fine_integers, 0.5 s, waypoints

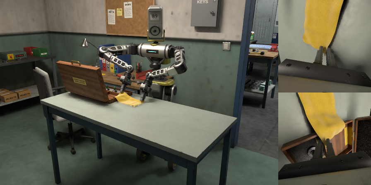R 368 -160 58, 53 -9 -85, 83 -14 53, 12. L 398 51 20, 52 -8 -85, -84 14 -53, 12. Base. Camera 2037 950 680, -83 -47 -30, -49 87 -1
36797,-16000,5774,20339,17277,4977,1216,39839,5059,2048,-17588,20701,-5939,1204,0,0,0

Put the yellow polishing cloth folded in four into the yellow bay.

35424,-15731,8599,21974,16949,5229,1216,38671,5621,4669,-17716,20738,-6068,1204,0,2,2
